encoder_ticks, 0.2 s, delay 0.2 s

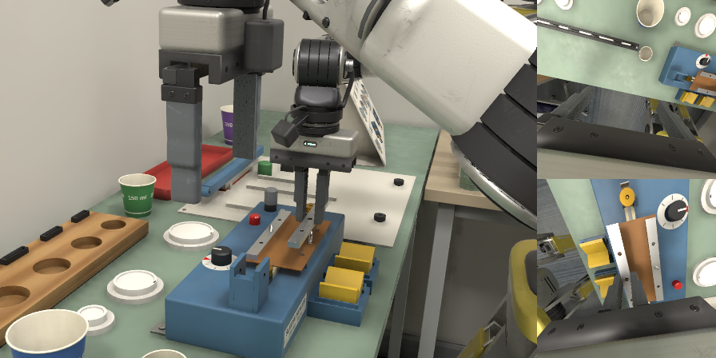R joints 80 9 -85 110 -98 97 11, 308 38 937, 0 0 -100, 100 0 0, 15. L joints 157 86 -127 116 -72 115 -147, 302 394 1112, 0 0 -100, 0 -100 0, 110. Torso joints 411. Base. Camera 122 837 1261, 28 -90 -32, -95 -31 4
2960,2145,1081,3303,935,3148,2171,15,3837,3027,604,3372,1229,3356,375,110,411,0,0,2048

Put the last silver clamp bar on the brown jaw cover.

2951,2149,1071,3307,922,3139,2171,0,3837,3028,604,3372,1229,3356,375,110,411,0,0,2048
